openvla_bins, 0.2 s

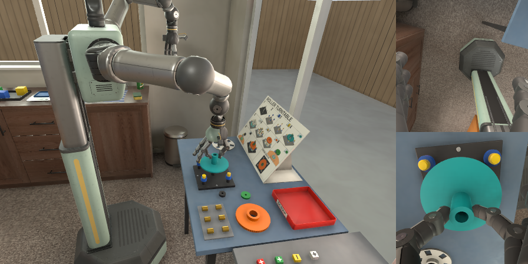R 74 102 1007, -4 87 48, -99 4 -16, 24, tips 0 -22 144, 23 78 145, 0 19 146, -23 86 142. L -148 -421 1329, -4 87 48, 34 47 -82, 126, tips 0 76 145, 23 -74 147, 0 -74 147, -23 -74 147. Base. Camera 696, 4 -87 -48

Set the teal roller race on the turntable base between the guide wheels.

128 129 128 128 128 128 18 128 128 128 128 128 128 128 128 128 128 128 128 128 128 128 128 128 128 255 128 128 128 128 128 128 128 128 128 128 128 128 128 128 128
